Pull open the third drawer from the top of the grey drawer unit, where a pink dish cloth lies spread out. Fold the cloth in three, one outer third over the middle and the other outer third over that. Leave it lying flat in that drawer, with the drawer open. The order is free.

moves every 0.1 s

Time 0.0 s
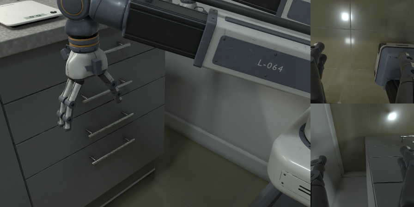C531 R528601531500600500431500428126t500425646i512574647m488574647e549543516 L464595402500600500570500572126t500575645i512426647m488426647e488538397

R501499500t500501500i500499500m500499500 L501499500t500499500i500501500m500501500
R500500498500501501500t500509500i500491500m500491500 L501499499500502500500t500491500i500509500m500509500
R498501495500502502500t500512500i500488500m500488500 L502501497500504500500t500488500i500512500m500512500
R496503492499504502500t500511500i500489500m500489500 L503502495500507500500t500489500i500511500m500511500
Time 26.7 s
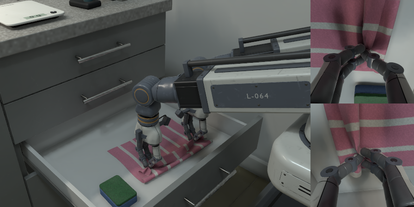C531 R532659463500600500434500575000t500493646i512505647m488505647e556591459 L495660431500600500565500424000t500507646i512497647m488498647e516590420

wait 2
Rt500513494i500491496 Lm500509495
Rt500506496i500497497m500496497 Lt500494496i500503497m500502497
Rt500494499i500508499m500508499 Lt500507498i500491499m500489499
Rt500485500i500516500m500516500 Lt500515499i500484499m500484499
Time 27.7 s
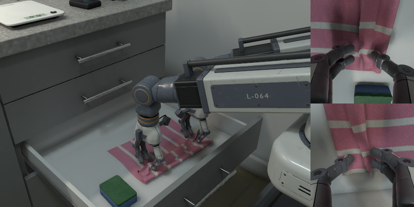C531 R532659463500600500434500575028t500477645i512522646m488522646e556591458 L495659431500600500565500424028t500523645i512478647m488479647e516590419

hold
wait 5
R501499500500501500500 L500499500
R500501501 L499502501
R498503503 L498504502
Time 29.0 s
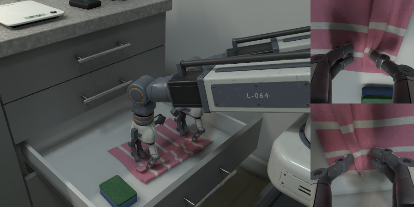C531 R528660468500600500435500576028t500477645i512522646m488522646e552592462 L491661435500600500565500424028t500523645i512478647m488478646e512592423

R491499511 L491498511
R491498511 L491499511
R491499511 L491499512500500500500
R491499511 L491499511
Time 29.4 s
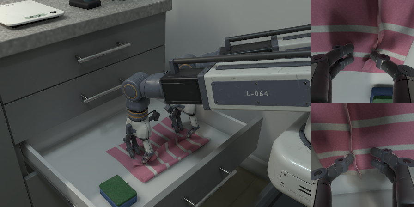C531 R525660472500600500435500576028t500477646i512522646m488522646e548592466 L487661440500600500565500424028t500523645i512478647m488478646e508592427

R491499511 L491499511
R491499511 L491498511
R491499511 L491498511
R490498511 L490498511
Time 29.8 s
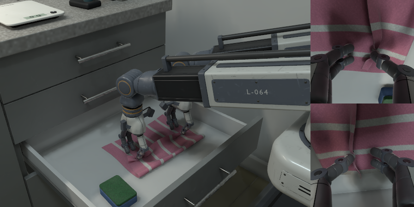C531 R520661477500600500435500576028t500477646i512522646m488522646e544593470 L483661445500600500566500424028t500523645i512478647m488478646e504592432

R490495513 L489495512
R490491515 L487491513
R490485517 L485485513
R490482518 L483480512
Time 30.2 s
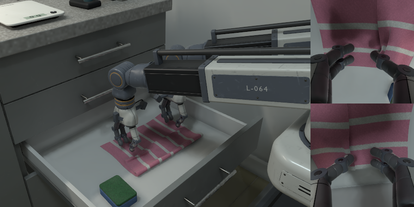C531 R515656484500600500435500576028t500477646i512522646m488522646e539590476 L476657451500600500565500424028t500523645i512478647m488478646e498590437

R493484516 L486482509
R496488511 L491488506
R498493505 L496493503
hold
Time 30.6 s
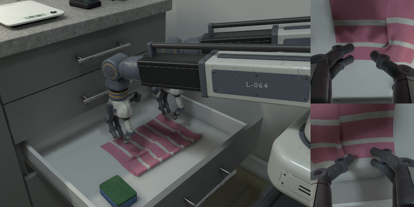C531 R513652488500600500435500576028t500477646i512522646m488522646e537586480 L473652453500600500565500424028t500523645i512478647m488478646e494585440

hold
hold
R499500501 L500500501
R496502503 L498502503500499500500
R490504507500499501500 L494504507500498500500
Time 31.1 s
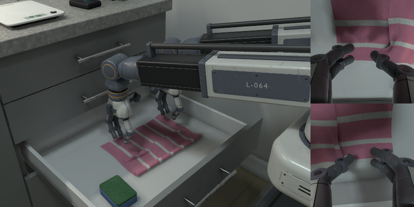C531 R512653489500600500435500576028t500477646i512522646m488522646e536587481 L472653454500600500566500425028t500523645i512478647m488478646e493586441

R484505510500497501500 L490506512500497500500
R481507513500497500500 L488509514500497500500
R481509513500497500500 L488511513500498501500
R486510510 L492511509500498501500
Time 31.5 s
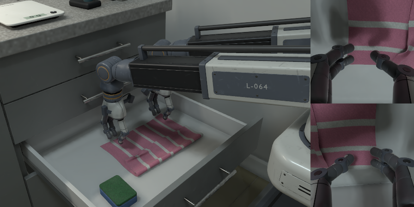C531 R504657494500600500432500573028t500477646i512522646m488522646e528590486 L467658459500600500569500427028t500523645i512478647m488478646e488590446

R494511504 L497509504500499500500
R499509501 L500507501
R500505500 L501504500
R500502499 L501502499
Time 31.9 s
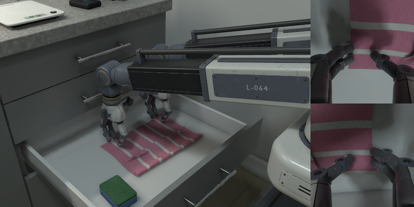C531 R503661496500600500431500573028t500477646i512522646m488522646e526594487 L466661460500600500569500428028t500523645i512478647m488478646e487593447

R501501499500499500500 L500501499
R501501500 L500501500
R501501500 L501501500
R500502500 L501501500
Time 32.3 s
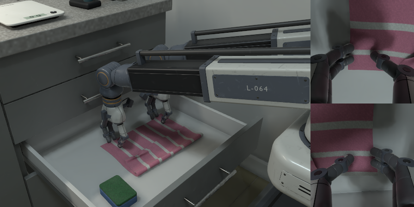C531 R503662495500600500431500572028t500477645i512522646m488522646e526594487 L466662460500600500569500428028t500523645i512478647m488478646e487594447

L500502500
hold
L501502499
Lm500500501
Ri500501501m500500501 Lt500500501
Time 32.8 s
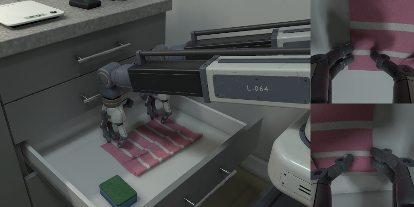C531 R503662496500600500431500572028t500477645i512521646m488522646e526594487 L466663460500600500569500428028t500523645i512478646m488478646e487594447

hold
Rt500505500i500496500m500496500 L501502500t500496500i500504500m500504500
R500502499i500495500m500495500 Lt500495500i500505500m500505500
Rt500505500i500495500m500495500 L501502500t500495500
Rt500505500i500495500m500495500 L501501500t500495500i500504500m500504500
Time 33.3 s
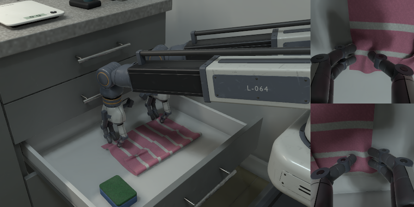C531 R502662495500600500431500572018t500482645i512517646m488517646e526594487 L466663460500600500569500428019t500518645i512482646m488482646e487594447

Rt500504500i500495500m500496500 Lt500496500i500504500m500504500
Rt500504500m500496500 Lt500496500i500504500m500504500
Rt500504500i500496500m500496500 Lt500496500i500504500m500504500
Rt500504500i500496500m500496500 L500502500t500496500i500504500m500504500
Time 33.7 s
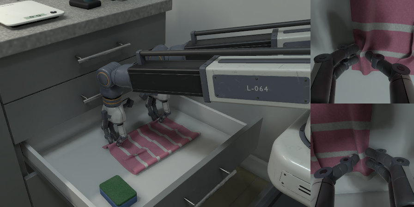C531 R502662495500600500431500572008t500487645i512512646m488512646e526594487 L466663460500600500569500428009t500513645i512487646m488487646e487594447

Rt500504500i500496500m500496500 Lt500496500i500504500m500504500
Rt500504501i500496501m500496501 Lt500496501i500504501m500504501
R501502499t500504501i500496501m500496501 L501501500t500497501i500503501m500503501
Rt500504500i500496500m500496500 Lt500496500i500504500m500504500
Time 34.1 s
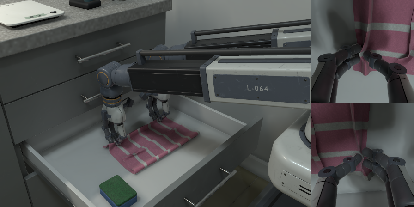C531 R502662495500600500431500572000t500491645i512508647m488508647e526594487 L466662461500600500569500428003t500510646i512491647m488489647e487594447

Rt500505500i500495500m500495500 Lt500494500i500505500m500506500
Rt500505500i500495500m500495500 Lt500499500i500505500m500502500
Rt500501500i500494500m500495500 Li500505500
R501503500t500500499i500498499m500494499 Lt500501499i500506499
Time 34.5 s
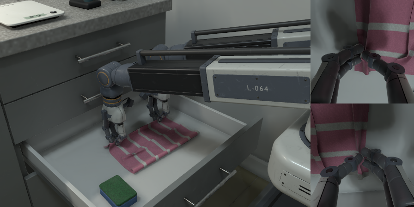C531 R502661495499600500431500572000t500492647i512505648m488506648e526594487 L466662461500600500569500428000t500508646i512495647m488492647e487594447

R501503500t500507497i500494497m500495497 Lt500496499i500502499m500503499
R501502499t500512495i500492496m500493496 Lt500491497i500504498m500506498
Rt500515494i500490496m500491496 L501501499t500487495i500507496m500509496
R501502500
hold
R500502499 L500502500
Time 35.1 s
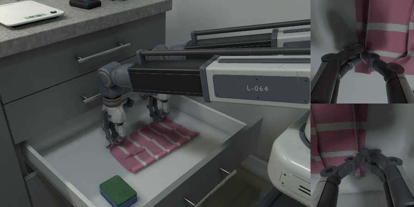C531 R502662495500600500431500572000t500493646i512505647m488505647e526594487 L466662461500600500569500428000t500506645i512495646m488493646e487594447

L501502500
L501502501
R500502499
R499502499 L502501501t500489495
hold
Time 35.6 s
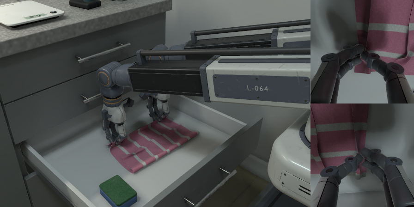C531 R502662495500600500431500572000t500493646i512505647m488505647e525594487 L467662461500600500569500428000t500506645i512495646m488493646e487594447

R500502499 L501502500
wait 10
R501500498 L501498500
R502496497 L502494499
R503489496 L503487497
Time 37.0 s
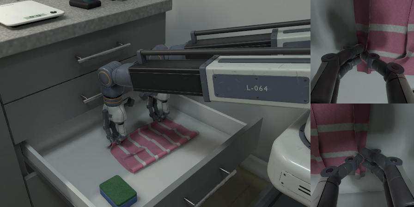C531 R502661495500600500431500572000t500493646i512505647m488505647e526594486 L467662461500600500569500428000t500506645i512495646m488493646e488593447

R504482495i500489495 L505480495
R507478493 L507478493
R510479491 L509478492
R511482489 L511481489
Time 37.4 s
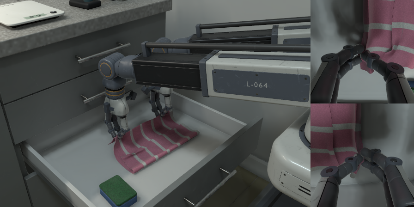C531 R505654492500600500431500572000t500493646i512505647m488505647e529587484 L469654459500600500569500428000t500506645i512495646m488493646e491586445

R511486488 L512485488
R509490490 L510489490
R506494494 L506493494
R503497497 L503497497
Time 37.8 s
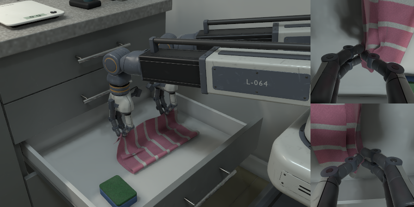C531 R509649488500600500431500572000t500493646i512505647m488505647e533583480 L474649454500600500569500428000t500506645i512495646m488493646e495582441

R501498499
hold
hold
hold
R503500497500501500500 L503500497500501500500
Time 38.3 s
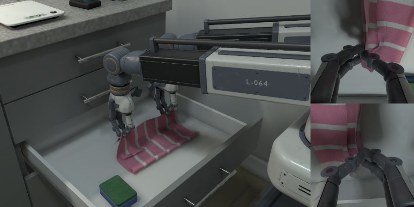C531 R509649487500600500431500572000t500493646i512505647m488505647e533583480 L474649454500600500569500428000t500506645i512495646m488493646e495582440

R507500493 L505501494501502500500
R513502486500502500500 L510504488501503500500
R517504481500504500500 L514508483500503500500
R518509480 L515511482
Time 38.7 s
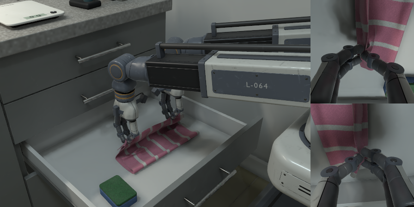C531 R514650482500600500433500575000t500493646i512505647m488505647e538584475 L478651449500600500567500425000t500506645i512495646m488493646e499584436

R518513481500502500500 L515513483500501500500
R516514483 L514514484
R514513485 L512512486
R510509488 L509508490
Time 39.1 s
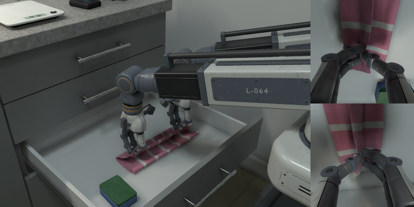C531 R521656475500600500435500576000t500493646i512505647m488505647e544589468 L484657442500600500566500425000t500506645i512495646m488493646e504589429

R507504492 L507504493
R504501496 L504501496
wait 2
Ri500490495
Rt500506496i500496497m500497497 Lt500496497i500502498m500503498
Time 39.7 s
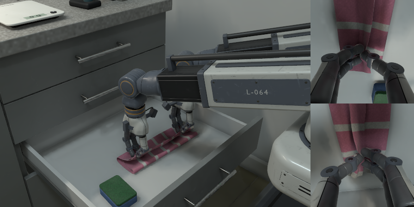C531 R522658472500600500435500576000t500493646i512505647m488505647e546590467 L485659440500600500566500425000t500506645i512495646m488493646e506590428

Rt500493499i500508499m500509499 Lt500508500i500491500m500493500
Rt500485499i500515499m500516499 Lt500516500i500484500m500486500
Rt500483500i500517500m500517500 Lt500517501i500483501m500485501
Rt500488500i500512500 Lt500511500i500489500m500490500
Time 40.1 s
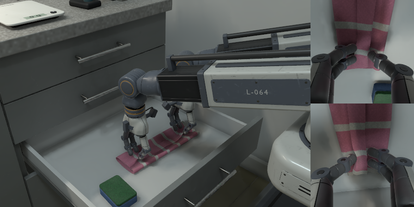C531 R522658472500600500435500576018t500481645i512517646m488517646e546590467 L485659440500600500566500425019t500519645i512483646m488482647e506590428

Rt500495500m500505500 Li500495500
Lt500501500
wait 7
R501502499 L501502498500501501500
R503505497 L503504496
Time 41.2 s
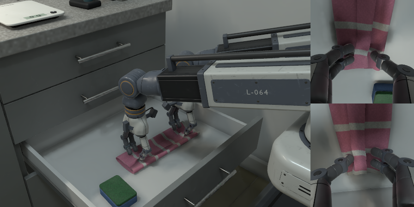C531 R522658472500600500435500576029t500476645i512522646m488522646e546591466 L485659440500600500566500425028t500523646i512478646m488478646e507590428

R506504493 L506503493
R509500490 L509500490
R510499488 L511499488
R511499488 L511499488
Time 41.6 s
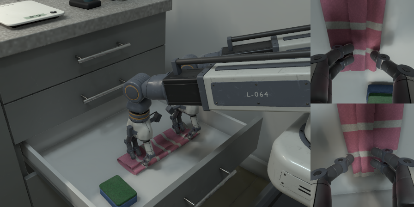C531 R526660468500600500435500576029t500476645i512522646m488522646e549591463 L489660436500600500565501424028t500523646i512478646m488478646e510591424

R511499488 L511499488
R511499488 L511499488499500500500
R511499488 L511499488
R511499488 L511499488
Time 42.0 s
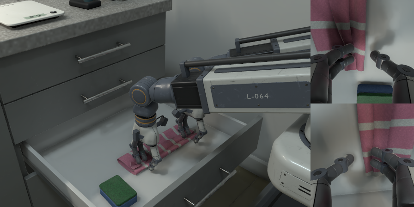C531 R530660464500600500435500576029t500476645i512522646m488522646e554591459 L493660432499600500565500424028t500523646i512478646m488478646e515591420

R511499488 L511498488
R511499488 L510498488
R511498487 L511498488
R510495487 L511495488
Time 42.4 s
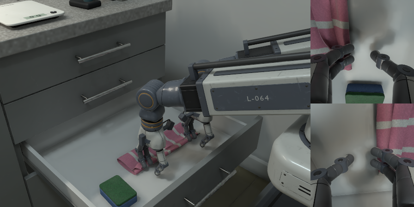C531 R535660458500600500435500576029t500476645i512522646m488522646e559591454 L498660426500600500565500424028t500523646i512478646m488478646e520590415

R509482490 L509482490
R506467494 L506467494500500499500
R500456500 L501455499499500498500
R494449506 L497449503499500498500
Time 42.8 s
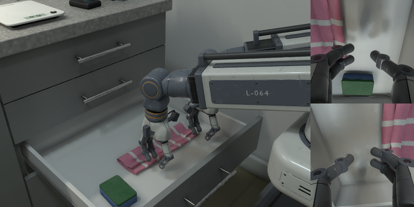C531 R537647455500600500435500576029t500476645i512522646m488522646e562581452 L500647423501600499565499424028t500523646i512478646m488478646e522580412

R491447510 L495446506
R490447511 L495446507500500501500
R490450511 L495449506
R491454510 L495454505501500501500
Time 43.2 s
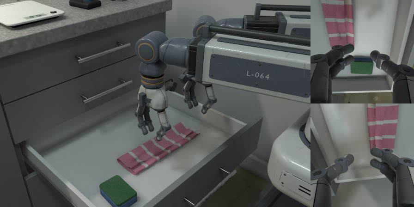C531 R533625460500600500435500576029t500476645i512522646m488522646e558563456 L498625425500600499565499424028t500523646i512478646m488478646e520563414

R493466507 L496466504
R495479504 L498479503
R498491502 L499490502
R500497501
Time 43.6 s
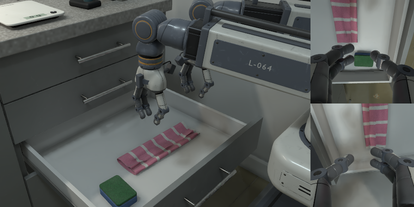C531 R530615462500600500435500576029t500476645i512522646m488522646e555555457 L496615427500600500565500424028t500523646i512478646m488478646e519555415

L500498500
hold
Rt500504500i500497500m500497500 L500499501t500496500i500504500m500503500
R499503502t500511500i500489500m500489500 L499503503t500488500i500512500m500511500
R498508505500499499500t500511500 L497508505499500500500t500497499i500501500m500501500
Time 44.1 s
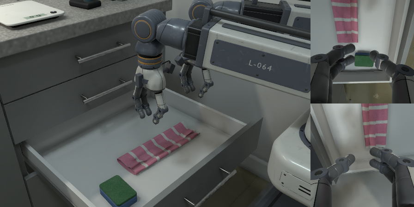C531 R530615462500600500435500576026t500478645i512521646m488521646e555556458 L496615427500600500565500424025t500521646i512479646m488479646e519556416

R496515509t500502500i500498500m500499500 L493515510t500491497i500507498m500507498
R493523513499500499500t500509497i500493498m500493498 L490522515499500499500t500496500i500505500m500505500
R490530517498500499500t500502500i500499500m500499500 L487529520498500498500t500497501i500504501m500504501
R489534520498500499500t500510497i500492498m500492498 L485533523498499498500t500499501i500503501m500502501
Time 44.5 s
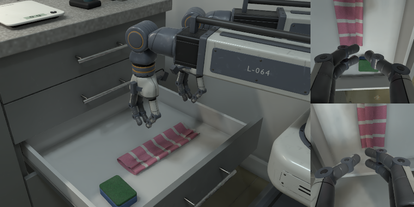C531 R527625468502600498434503575005t500489644i512512646m488511645e551564463 L492625433502600498565497424008t500512645i512488646m488487646e513563422

R489536521498500498500t500514493i500488495m500488495 L485535523498499499500t500497499i500503499m500502499
R490536519t500501500i500499500m500500501 L486535521498500499500t500489495i500509496m500509496
R491535515499499499500t500503499i500497499m500498499 L488534518499500499500t500498499i500503499m500502499
R493534512t500493504i500505503m500505503 L490533514t500495498i500505499m500505499
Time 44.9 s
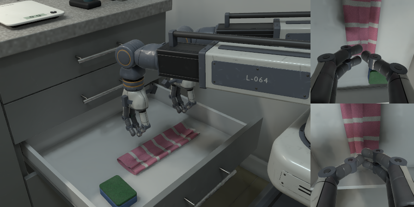C531 R523642476505600496434507575000t500495642i512507644m488507645e544577471 L486641443504600494566493425000t500506642i512493644m488492644e504576433

R495531508t500494503 L494531509500500500500t500494497i500506498m500506498
R497528504 L496528505t500494497i500505498m500505498
R499520502 L498520503t500507503i500495502m500496502
R499511502 L499512502
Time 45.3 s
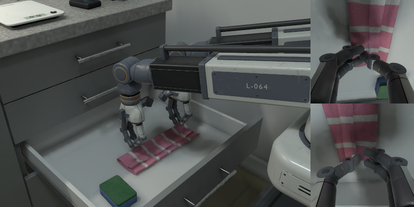C531 R521653478505600495434507575004t500490645i512510646m488510646e541587474 L484653445505600494566492425000t500504642i512495644m488495644e501586436

R500504501 L500505501
Rt500499500
Lt500501501
hold
R500499500
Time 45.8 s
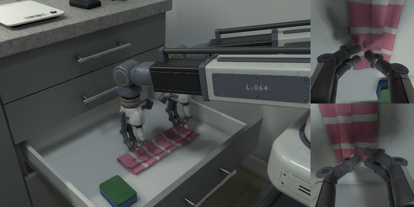C531 R521656478505600496434507575005t500488645i512510646m488510646e541589474 L483655446504600494566493425005t500512646i512490646m488490646e501588436

R500501500 L501501499
R500504500 L500504499
R500506500499501500500 L500507500
R500507500 L500508500
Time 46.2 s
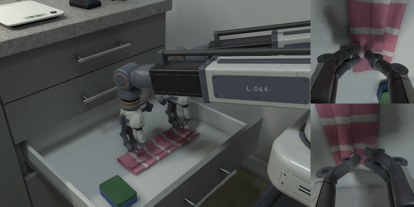C531 R520658479505600495434507575005t500488645i512510646m488510646e541590474 L483658446504600494566493425005t500512646i512490646m488490646e501590436

R500506501 L500507500
R500505500 L500505500
R500503500 L500504500
R500502500 L500503500
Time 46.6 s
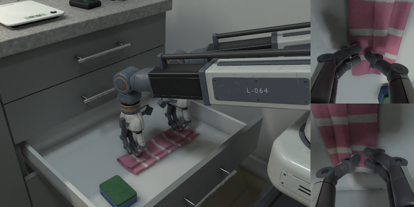C531 R520660479505600495434507575005t500488645i512510646m488510646e541593475 L483661446504600494566493425005t500512646i512490646m488490646e501592436

R501502500 L501502500
R501502500 L501501500
R500501500 L501501500
R500502499 L500502499
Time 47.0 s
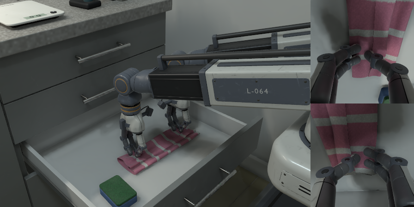C531 R520661479505600495434507575005t500488645i512510646m488510646e541593475 L483662446504600494566493425005t500512645i512490646m488490646e501593436

R501502499 L500502499
L501502500
Ri500501501 Li500499501
Li500498501
Lm500499501
Rm500502501
hold
Ri500502501
Rt500495500i500507501m500507501 Lt500505500i500493501m500494500
R502502498500500501500t500487500i500517501m500518501 L501502499501499500500t500515500i500482501m500484500
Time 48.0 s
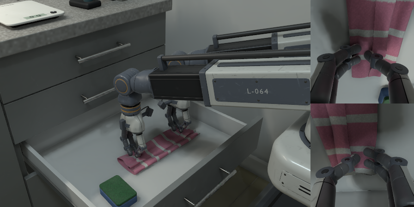C531 R520661479505600495434507575006t500488645i512510646m488510646e541594475 L483662446504600494566493425005t500512645i512490646m488490646e501593436

R503502497501500502500t500479500i500528500m500528500 L502502498t500526500i500472500m500474500
R503502498502500501500t500475500i500535500m500535500 L503501497t500535498i500462499m500466499
R502502498502500501500t500475500i500543496m500543496 L502501497500500501500t500529499i500456497m500458497
R502503497i500538495m500538495 L502502497i500461495m500462495
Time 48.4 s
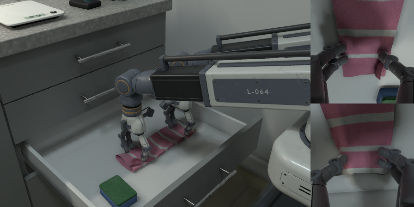C531 R521661478503600497434504575052t500466645i512535646m488535646e543593472 L484662445504600496566494425055t500537644i512465646m488467646e502593434

R503503497t500490500i500529495m500529495 L502502497501500501500i500472495m500470495
R503501498i500515497m500515497 L502501497t500500501
R503500498500500500500t500499500i500504500m500504500 L503500497t500496501i500500501m500502502
R503500497i500494503m500490504 L503500498i500516505m500516505
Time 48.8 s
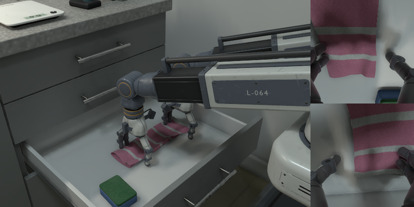C531 R522662477502600498434503575099t500452646i512568641m488568641e544594471 L485663444503600497566496425102t500551645i512432641m488433641e504594433

R502501497i500484505m500481505 L503501498i500520505m500519505
R502502497i500480505m500478505 L503502497501500500500i500520504m500520504
R503503497500500500500t500501500i500479504m500478504 L503504496i500518503m500517503
R504504497i500481503m500480503 L504503496i500515502m500515502
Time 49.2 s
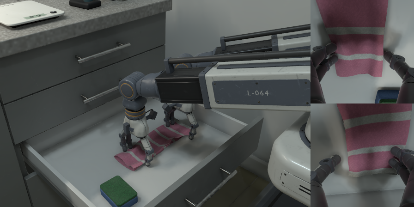C531 R523662476500600499434501575087t500452645i512557645m488556645e546594470 L486662443501600499566498425083t500548646i512448645m488448646e505593431

R504504496i500484501m500483501 L504503496498500499500t500506500i500509501m500509501
R504503496i500487501m500486501 L503504496t500495500i500511500m500511500
R504503496t500499500i500490500m500489500 L503503497t500482499i500517499m500517499
R504503496t500502500i500492500m500492500 L504503497
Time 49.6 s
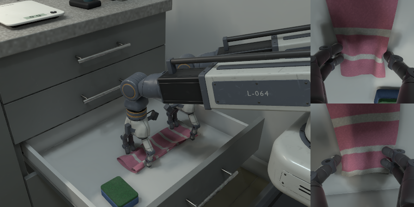C531 R524661475500600500434500575071t500453646i512541647m488540647e547593468 L487662442501600499566499425066t500544646i512461646m488461646e507593430

R503503496t500511500i500489499m500489499 L504503497499500499500i500512499m500512499
R503503497m500491499 L504502497t500493499i500510500m500510500
R503502497 L503502497i500508500
R503502497t500505499i500494500m500494500 L503502497t500499500i500505501
